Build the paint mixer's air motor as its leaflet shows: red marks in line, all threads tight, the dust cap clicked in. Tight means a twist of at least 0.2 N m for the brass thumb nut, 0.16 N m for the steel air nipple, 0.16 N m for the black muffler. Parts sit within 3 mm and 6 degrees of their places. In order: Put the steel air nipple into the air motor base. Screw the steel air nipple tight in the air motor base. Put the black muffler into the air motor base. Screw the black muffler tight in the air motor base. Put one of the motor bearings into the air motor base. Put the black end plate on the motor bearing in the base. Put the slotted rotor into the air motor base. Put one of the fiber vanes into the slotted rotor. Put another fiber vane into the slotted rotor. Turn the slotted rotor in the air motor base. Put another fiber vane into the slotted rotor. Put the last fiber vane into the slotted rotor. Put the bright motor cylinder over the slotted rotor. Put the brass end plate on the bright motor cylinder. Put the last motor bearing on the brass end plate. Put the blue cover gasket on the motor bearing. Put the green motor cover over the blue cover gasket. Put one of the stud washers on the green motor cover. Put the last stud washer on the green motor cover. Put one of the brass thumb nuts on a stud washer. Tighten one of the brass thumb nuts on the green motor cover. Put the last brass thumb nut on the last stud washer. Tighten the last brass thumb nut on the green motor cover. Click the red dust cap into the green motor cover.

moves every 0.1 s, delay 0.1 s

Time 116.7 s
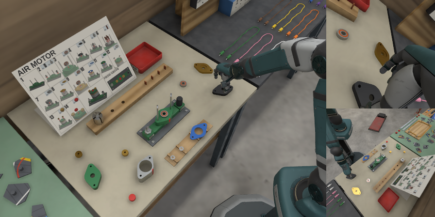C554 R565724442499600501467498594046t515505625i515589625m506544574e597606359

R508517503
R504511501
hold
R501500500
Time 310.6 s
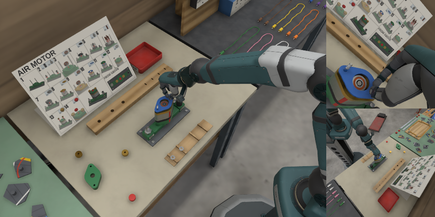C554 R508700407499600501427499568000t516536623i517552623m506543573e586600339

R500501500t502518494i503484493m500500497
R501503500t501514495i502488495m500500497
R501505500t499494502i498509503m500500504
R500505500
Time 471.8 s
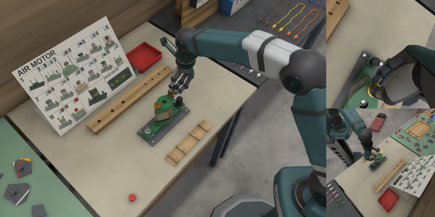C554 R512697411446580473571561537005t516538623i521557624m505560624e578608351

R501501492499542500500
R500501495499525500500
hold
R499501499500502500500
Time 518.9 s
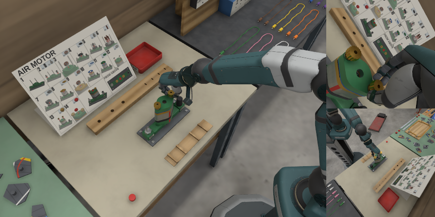C554 R510698409506599515415497552020t515529625i521564626m504565625e587599338

R500500501496506503500t501514496i499489497m500496499
R501500502493512505500t503527490i499481493m500492496
R501500502491515507500t504532487i499478492m500489496
R501500502491516508500t505533486i499478491m501489495
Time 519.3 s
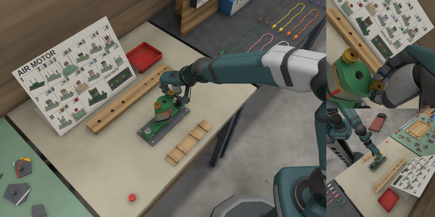C554 R510698409503600508421497561016t514531624i521561625m504564625e587599338

R502499503491516508500t506535484i498478490m501488495
R503500503492516508500
R503500504492516509500t508535484
R505500504493517510500t511535483
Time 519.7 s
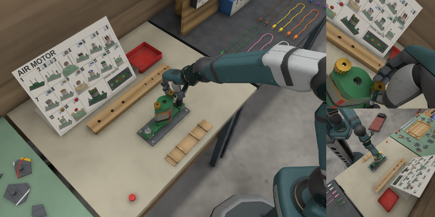C554 R509698408492600497437497577016t509531623i519560625m504564625e587599338

R506500505493516510500
R507500505494515510500
R506500505496510506500
Rt513536484
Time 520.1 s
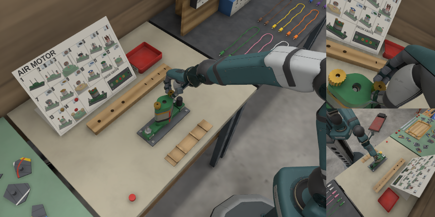C554 R509698409477597491455498589016t510531623i519560625m504564624e588598338

hold
hold
Rt506519494i501488496m500494499
Rt499500500i500499500m500500501
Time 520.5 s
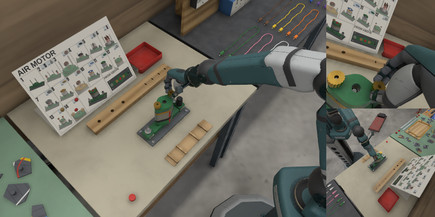C554 R509698409477597491455498589016t511531624i519560625m504564624e588598338

R504500503t499498500i499502500m500502500
Rt498496500i498504500m500505500
R503500501t500490499i499510499m500512500
Rt502488500i501513499m500510501
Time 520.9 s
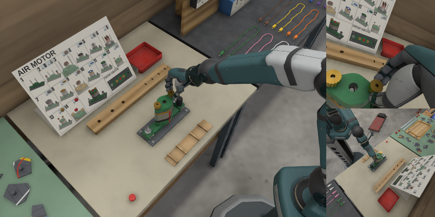C554 R510698410476597491456498590024t511527624i519564626m503567624e589598338

Rt504492500m501506500
Ri502504500m501501500
Rt502501500
hold
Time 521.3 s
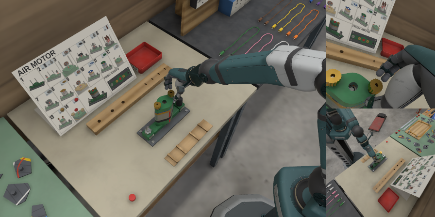C554 R510698410476597491456498590042t514518624i520576625m504575625e589598338

hold
hold
R496491496502495498500
R492483492504489494500
R488484486506483491500
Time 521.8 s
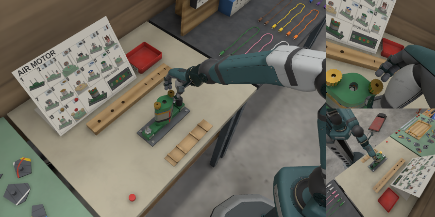C554 R510697409477597491454498589041t514519624i521575625m504575625e589598338

R485492483507479489500
R482496481509477489500
R481498480510476490500
R482499480511477491500
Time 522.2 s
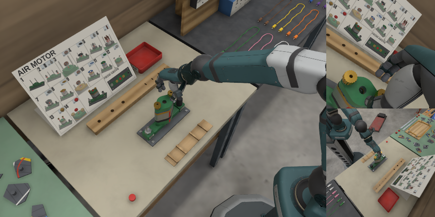C554 R505693403493600497431497572041t514519624i521575625m504575625e588598335

R483502480511478492500
R486505483509481494500
R489508486508485496500
R494513492504492498500
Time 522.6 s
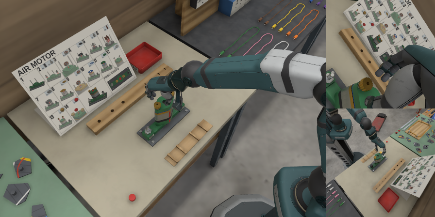C554 R499693397503599512412497547041t514519624i521575625m504575625e586598334

R497515496501497499500t501504500i500496500m500496500
R499511499
Ri500496500
Rt500503500i500496500m500496500
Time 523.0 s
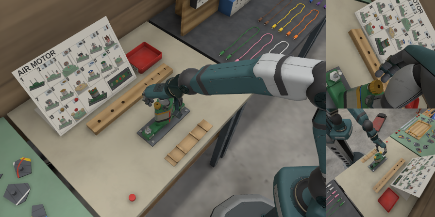C554 R497698395505599516409498540036t515521624i521572625m504572625e583599335

Rt500503501i500496501m500496501
Ri500496500
Rt500503500i500495500m500496500
Rt500505500i500494500m500495500
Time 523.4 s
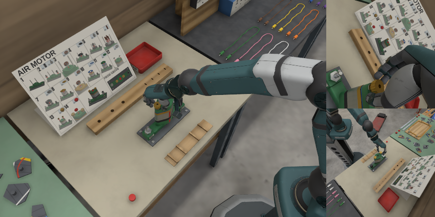C554 R497698395505599516409498540028t515524625i521568626m504568626e583599335

Rt500505500m500494500
Rt500505500i501500500m500500499
Rt500502500i500501499m500501499
Rt501513496i499489497m500494498
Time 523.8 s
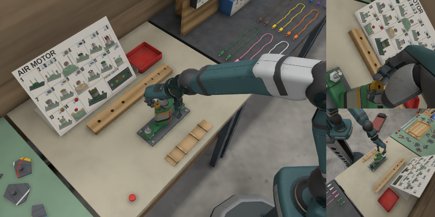C554 R497698395505599516409498541021t515529625i521564626m504565626e583599335

Rt503526490i499479493m500487496
Rt504536483i499473489m500484494
R500500501500501501500t504531486i499477490m501486494
R500500502496506502500t503528488i499480492m501487495
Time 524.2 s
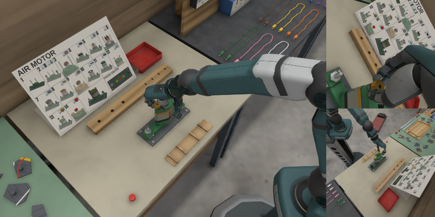C554 R497698394504599516409498540016t516532624i519561625m503564625e583599335

R502499504492512504500t499527488i500480492m502485494
R502499504490515506500t497529486i497483492m501483492
R503499505490516506500
R505499507490517507500
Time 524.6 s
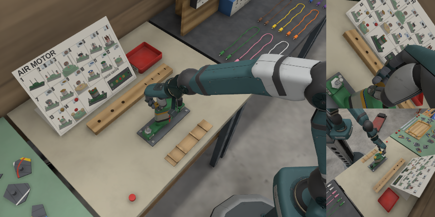C554 R496698394500600505416497555008t519536623i522553623m503564625e583599335

R504499507490517508500t497529485i496489494m502482492
R504499507491517509500i495492496
R505499507491517509500
R506499508492516509500t501530485i497487493m501485494
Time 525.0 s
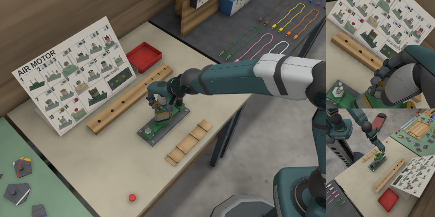C554 R496698394487599492433497574000t522542621i522550622m503564625e584599335

R508499508493515508500t498525487i498486493m501483494
R508499507495510506500
hold
Rt496520490i498482491m502484494
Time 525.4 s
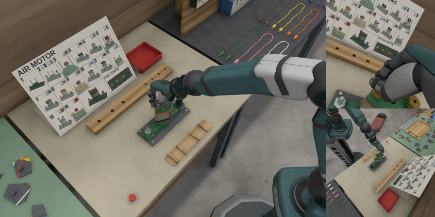C554 R495698395477597489444496583000t525548618i521552623m503560625e585599335

hold
Rt495520489i499480490
R504502500t494520489i498477489m500485493
R500502497t497518490m500485493
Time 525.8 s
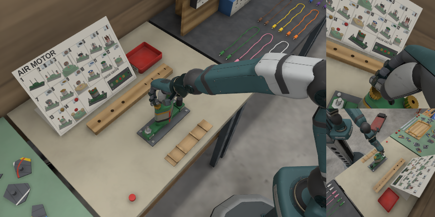C554 R496698396477597489444496583000t526551619i521553624m505558625e585599335

R499501496499500500500t495511495i499484493m500489495
R498499494499500500500t492495502i501499498m501499498
R498493492t490476505i501516501m500512500
R499489493500498499500t490482505i501509501m500505500
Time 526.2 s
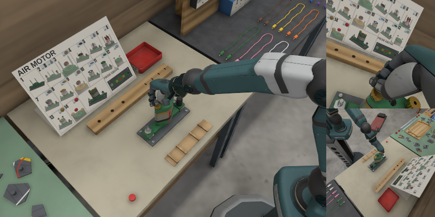C554 R495697395476596487444497583000t525549619i520554625m504559625e584599336

R501490496505491494500t492476504i501515501m500512500
R503495499510482489500t497491501i500505500m500505500
R503498501514475485500t499489500i500509500m500509500
R504499502517472485500t500496500i500503500m500502500
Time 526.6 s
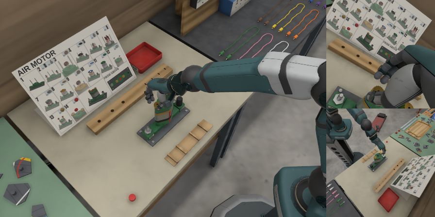C554 R496694394488599493431497572028t515526624i521568625m504570625e585598334

R503502502517473487500t500494500i500506500m500504500
R502506501515477490500
R501510500509486495500
R501512500504495498500
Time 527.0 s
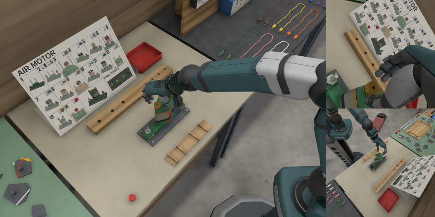C554 R497696396504599515410497543039t515520624i521574625m504574625e584599334

Rt500499500
R500503500
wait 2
Rt500505500i500495500m500495500
hold
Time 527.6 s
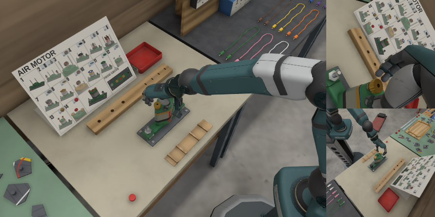C554 R497698396504599516409497541040t515519624i521575625m504575625e583599335

Ri500495500m500495500
Rt500504500i500495500m500495500
Rt500503500i500495500m500495500
Rt500503500i500495500m500495500
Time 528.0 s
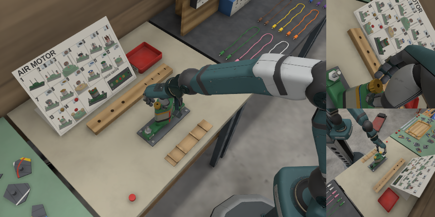C554 R497698396504599516409497541028t515525624i521568625m504568625e583599335

Rt500504500i500495500m500495500
Rt500504500i500495500m500495500
Rt500504500i500499500m500495500
Rt500499500m500495500
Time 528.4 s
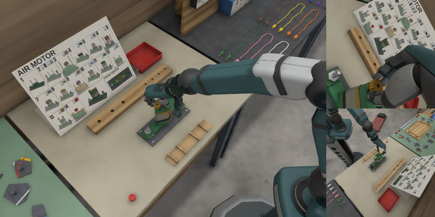C554 R497698396504599516409497541020t515528624i521564626m504563625e583599335

R500500500498503501500t500506498i500494498m500498499
R500500501494509503500t502519494i499485495m500494497
R501499502491513505500t503526491i499481494m501492496
R501499502491515505500i499483494
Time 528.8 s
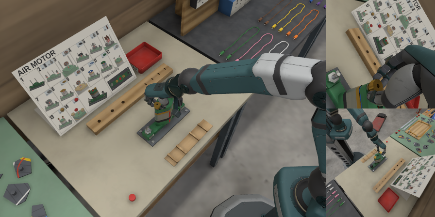C554 R497698396503599512411497546018t515529624i521563625m504561625e583599335

R502498502491515506500t504525491i499483494
R503499503491515507500t506529489i499481493m500491496
R503499503492515507500t508532487i499479491m500489495
R503499503492515507500t509534485i498478490m500488494
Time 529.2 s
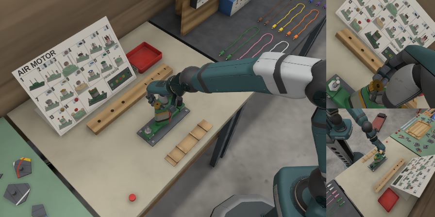C554 R497698396496600499423497564016t511530624i522561625m504561625e583599336

R503499503492515508500t510534485
R504499503493515508500t511534485
R504500503495511507500t514535485m501488495
R504500503
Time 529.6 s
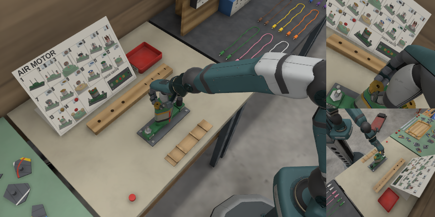C554 R497698396484598490438497578016t508530624i517561625m504560625e584599335

R504500502499502501500
R503500502
hold
Rt508519495i502488496m500494498
Rt499500500i500499500m500499500
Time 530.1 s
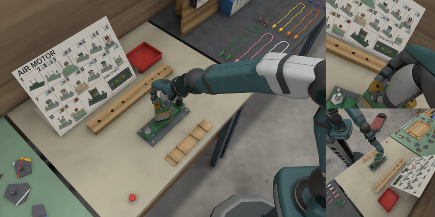C554 R497698396480597489442497581016t509530624i517562625m504560625e585599335

Rt500498500i499502500m500502500
Rt500496500i499504500m500504500
Rt502491500i499510500m500511500
Rt504489500i501514499m500512500
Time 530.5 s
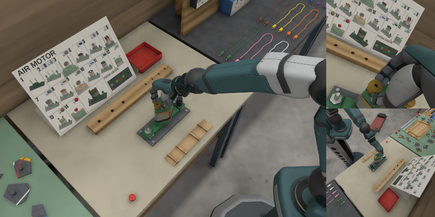C554 R498698397480597489442497581023t509526624i517565625m504563625e585599335

Rt505493500i502509500
Ri502503500
Rt503500500i503499500
Rt502501500
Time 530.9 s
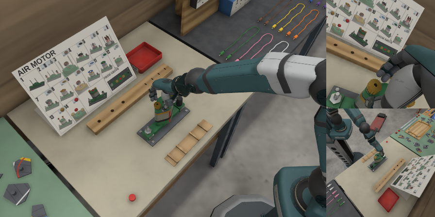C554 R498698397480597489442497582042t513518624i519576625m504574625e585599335

hold
Ri501500500
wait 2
R498489495500498500500
R496480487501496499500m500501500
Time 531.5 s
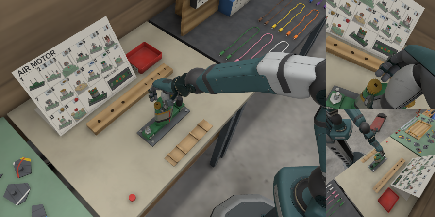C554 R498698397480597489442497581041t515519624i521575625m504574625e585599335

R491482473501492498500
R487493461502488497500
R484506453503485497500
R484515450503485497500t500499500i500501500
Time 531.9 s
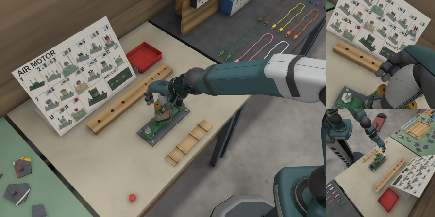C554 R495692387484598489434497575041t515519624i521575625m504575625e587597331

R484521449503485497500
R484524450503484497500
R484526450503484498500
R484526450503484498500
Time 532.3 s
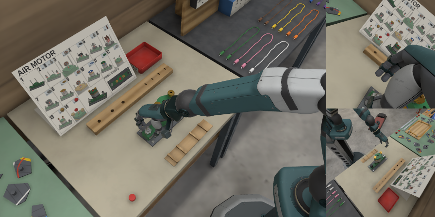C554 R489700368490599491419497558042t515518624i521575625m504575625e584597327

R484525450503484498500
R483524450503484498500
R484524450503484499500
R485524450503485499500m500501500
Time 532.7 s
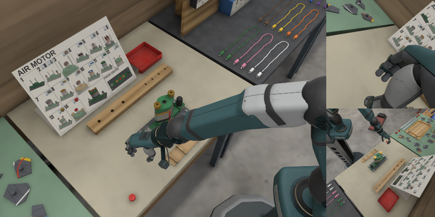C554 R483710348495600494408498538042t515518624i521576625m504575625e576600324

R487524451503485499500
R489524455503486500500
R491522465502489500500
R493519477501493500500
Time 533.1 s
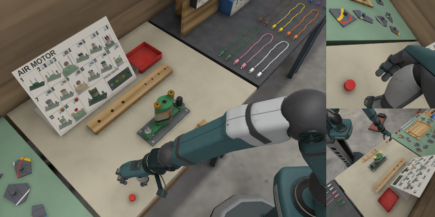C554 R478720330498600499402498518043t515518624i521576625m504576625e568604320

R496518487
R499517494
R501512497500499500500
hold
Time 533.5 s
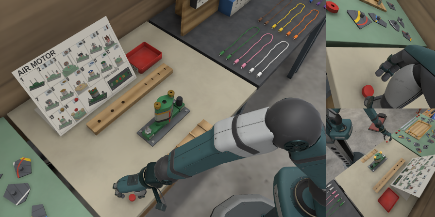C554 R476728324498600500401498511043t515518624i521576625m504576625e562608318

hold
hold
R499509501
R499517502
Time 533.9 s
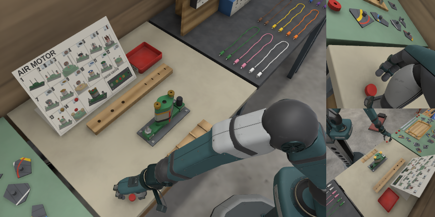C554 R476729323498600500401498511043t515518624i521576625m504576625e561609318

R499516502
hold
R500501500
hold
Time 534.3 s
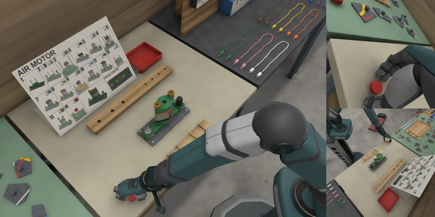C554 R476735324498600500401498511043t515518624i521576625m504576625e558611319

Rt500504500i500496500m500495500
hold
Rt500504500i500496500m500495500
Rt500504500i500496500m500495500
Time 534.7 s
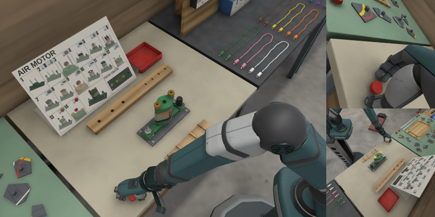C554 R476735324498600500401498511037t515521624i521573625m504573625e558612319

Ri500496500m500495500
Rt500503500i500496500m500495500
Rt500503500i500496500m500495500
Rt500503500i500496500m500495500
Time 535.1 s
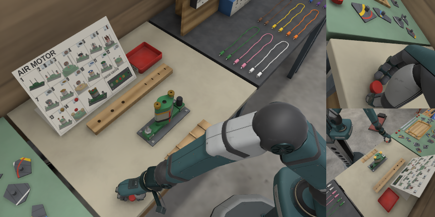C554 R476735324498600500401498511028t515524624i521568625m504567625e558611319

Rt500503500i500496500m500495500
Rt500504500i500496500m500495500
Rt500504500i500496500m500495500
Rt500501500i500496500m500497500
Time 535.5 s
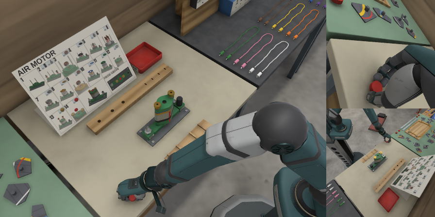C554 R476735324498600500401498511020t515527624i521564625m504561625e558611319

R500496500t500499500i500496500m500500499
R500490500t500503500i500499500m501498499
R500488500t501509498i500498499m501497499
Rt501512497i500497498m500496499
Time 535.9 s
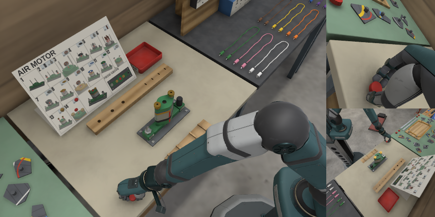C554 R476733324498600500401498511019t515526625i521560626m504560625e559611319

Ri500495498
Rm500494498
Rt500509498i499494499
R502495505500501500500
